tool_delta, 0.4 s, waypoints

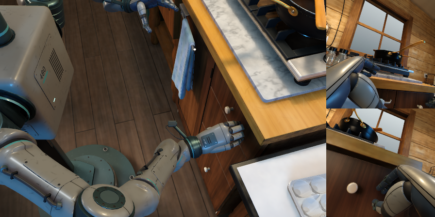R 215 703 410, 69 52 50, 63 -77 -7, 21, tips 15 31 122, 20 67 123, 4 68 124, -12 66 120, -28 66 108. L -6 576 772, 56 31 -77, -75 59 -31, 93, tips 15 10 122, 21 -103 119, 4 -105 123, -13 -106 119, -28 -102 98. Camera 756, 0 83 56, 100 0 0

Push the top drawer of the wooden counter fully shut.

R505466438500500500530t500481500i500514499m499512499r500513500l500516499 L501500500
